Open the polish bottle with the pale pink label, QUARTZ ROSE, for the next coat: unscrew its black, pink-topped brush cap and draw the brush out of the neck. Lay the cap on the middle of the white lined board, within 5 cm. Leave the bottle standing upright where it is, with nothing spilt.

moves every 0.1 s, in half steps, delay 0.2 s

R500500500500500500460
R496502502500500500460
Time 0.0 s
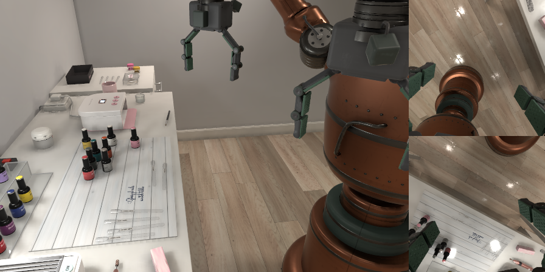C528 R504562451501600500579499438138e540487532 L553560350501600498421502561138e629531320

R488508506500500500460e489512504
R473514512500500500460e480522510
R461522518500500500460e477526510
R447530522500500500460
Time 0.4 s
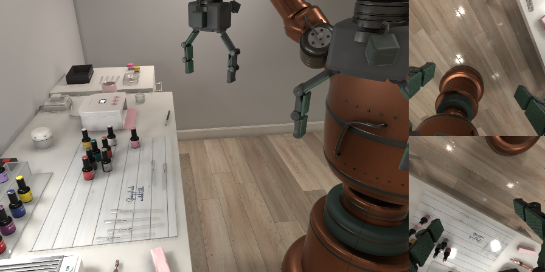C528 R503562452501600500579499438122e540487532 L553560350501600498421502561138e629531320

R436538526500500500460
R425544531502500501460
R415548538502500501460
R411552540500500503464
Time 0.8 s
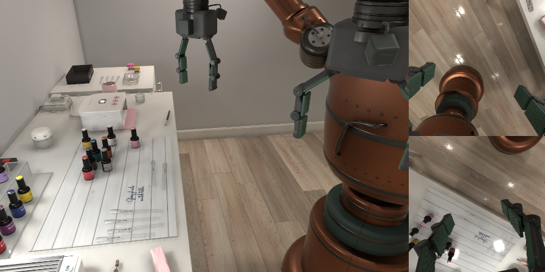C528 R494568455502600500579498438086e536491533 L553560350501600498421501561138e629531320

R409554538
R409554538
R408552537
R408552540
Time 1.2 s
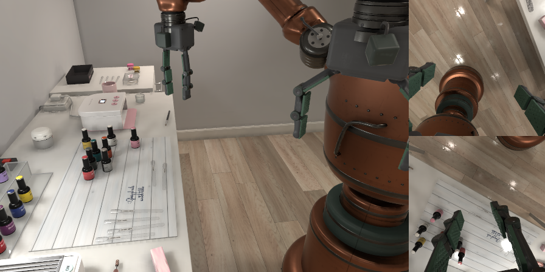C528 R479576461502600500579498438050e532493532 L553560350501600498421501561138e629531320

R408552540
R407554541
R406552539
R409550538
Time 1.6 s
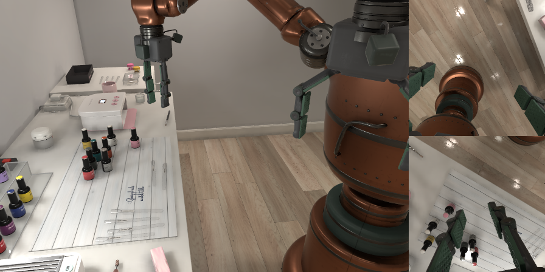C528 R463585468502600500579498438045e525498530 L553560350501600498421501561138e629531320

R413548536
R423542534
R433536527
R447528522
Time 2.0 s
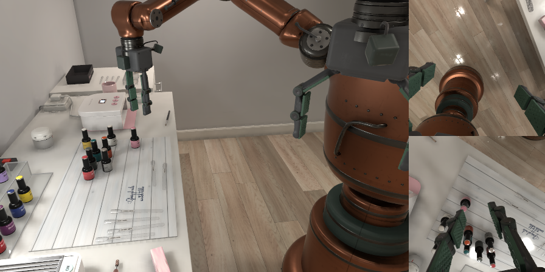C528 R448594474502600500579498438045e517506528 L553560350501600498421501561138e629531320

R462522516
R476514512
R488506506
hold
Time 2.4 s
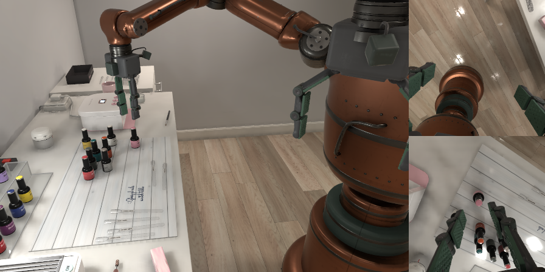C528 R439599478502600500579499438045e512512526 L553560350501600498421501561138e629531320

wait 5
R501498498
hold
hold
hold
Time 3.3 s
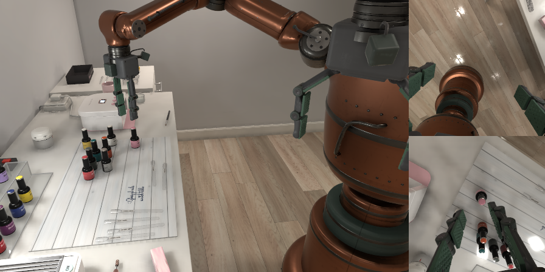C528 R438600478501600500579499438045e512513526 L553560350501600498421502561138e629531320

R506506499500500500487
R511516499
R515526497
R516532495
R514538495
R511540496
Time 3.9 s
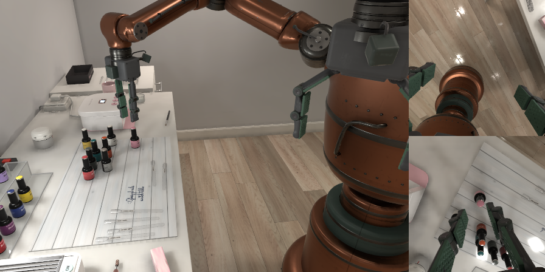C528 R439602478501600500579499438034e512513526 L553560350501600498421502561138e629531320

R508542499
R506542499
R503538500
R500530500
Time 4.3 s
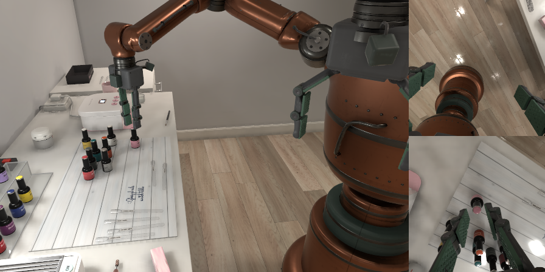C528 R441609477501600500579499438032e511514526 L553560350501600498421502561138e629531320

R500518500
hold
L503498500
hold
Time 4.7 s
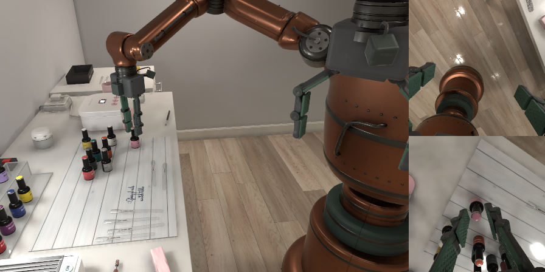C528 R441614477501600500579499438032e510516525 L553560350501600498421502561138e629531320

hold
hold
R502500501500500500478
hold
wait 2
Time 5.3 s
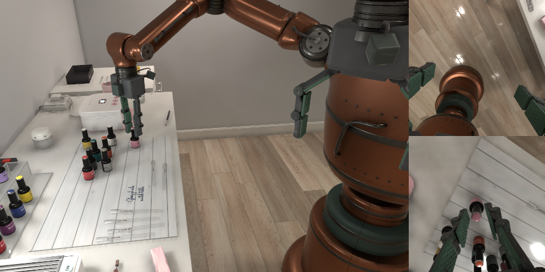C528 R441615477501600500579499438032e510516525 L553560350501600498421502561138e629531320

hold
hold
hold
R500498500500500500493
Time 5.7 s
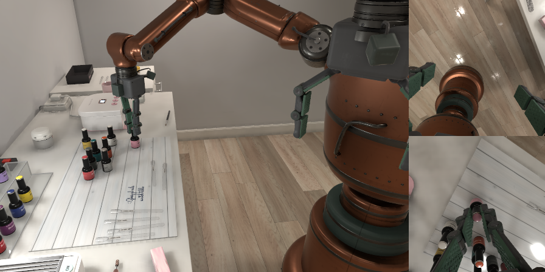C528 R442615477501600500579499438017e510516525 L553560350501600498421502561138e629531320

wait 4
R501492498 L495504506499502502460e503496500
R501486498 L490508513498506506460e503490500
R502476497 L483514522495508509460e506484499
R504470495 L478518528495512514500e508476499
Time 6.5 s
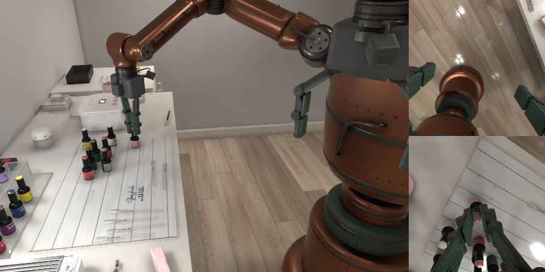C528 R441615477501600500579499438016e510516525 L553560350500600498421501562138e629531320

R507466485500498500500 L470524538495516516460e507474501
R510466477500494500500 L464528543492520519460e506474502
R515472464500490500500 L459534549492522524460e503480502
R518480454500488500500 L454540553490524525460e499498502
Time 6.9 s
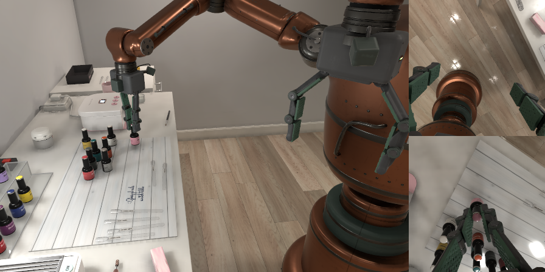C528 R442610476501600500579499439017e511515525 L549563354494600495425499566122e630527320

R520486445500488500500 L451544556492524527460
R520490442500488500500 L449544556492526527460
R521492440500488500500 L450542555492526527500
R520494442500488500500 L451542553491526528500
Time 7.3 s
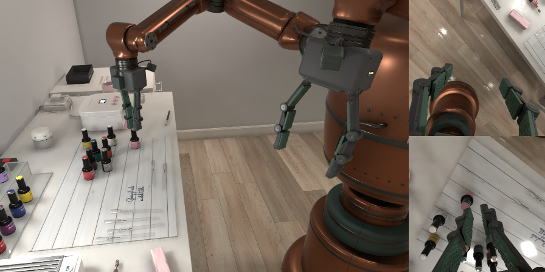C528 R444606469501600500582499443018e510515525 L541570363480598492435493576086e629526321

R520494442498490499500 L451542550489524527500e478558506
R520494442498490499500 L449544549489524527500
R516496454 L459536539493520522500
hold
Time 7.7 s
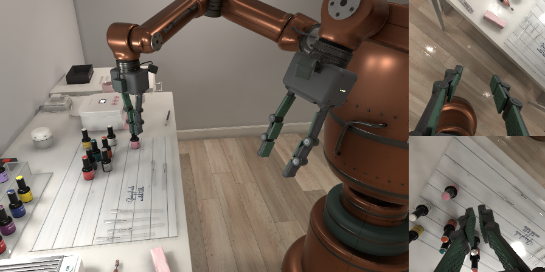C528 R448605460501600500586499449009e507519523 L532577371464593490449489585055e626533322

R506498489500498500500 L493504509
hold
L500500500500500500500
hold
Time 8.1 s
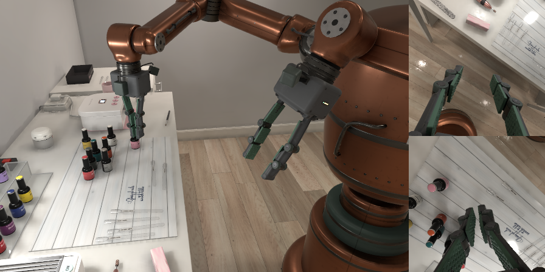C528 R450605454501600500588499452009e506522522 L527581376455589491457488590055e623539323

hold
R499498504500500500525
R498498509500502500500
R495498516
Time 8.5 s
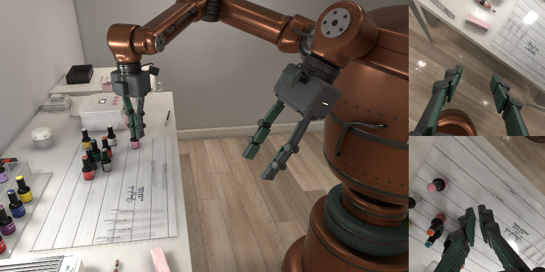C528 R450605454501600500588499452009e506522522 L527581376455589491457488590055e623539323

R494498521500504500500
R491498528500504500500
R488500531500506500500
R486500537500506500500
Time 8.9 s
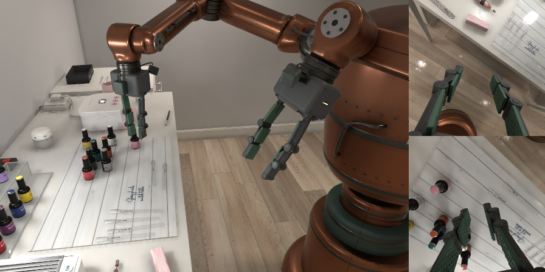C528 R449605456501600500587499451033e506521522 L527581376455589491457488590055e623539323

R486500540500508500500
R487498543502508501500
R486498545502508501500
R487500543499508502500
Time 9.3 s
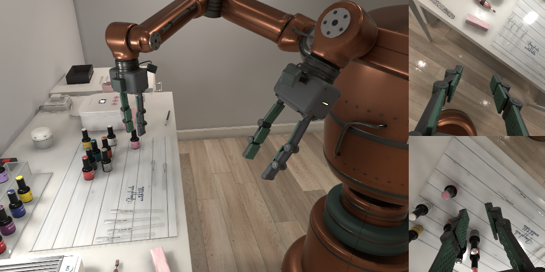C528 R447605461502600500585499448034e508519524 L527581376455589491457488590055e623539323

R486502545499510502500
R488504544500510500500
R488506541502510501500
R489514534502510501500
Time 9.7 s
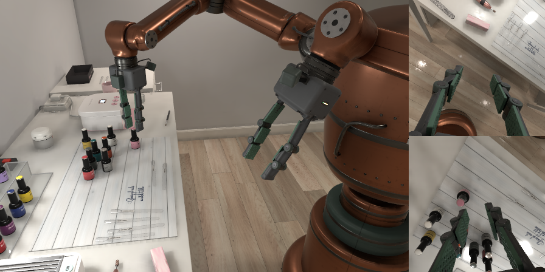C528 R444605469501600500583499444034e510515525 L527581376455589491457488590055e623539323

R492526527500510500500
R498536516
R499538507
R500534500
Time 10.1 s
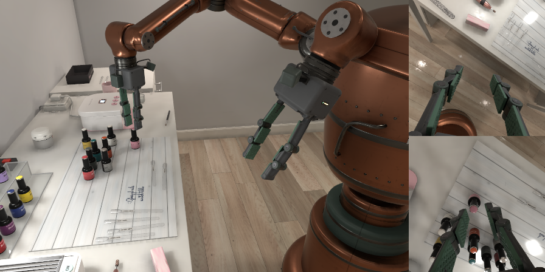C528 R442607475501600500579499439034e511514525 L527581376455589491457488590055e623539323

R501528498
R503522500
R502516501
R502510501
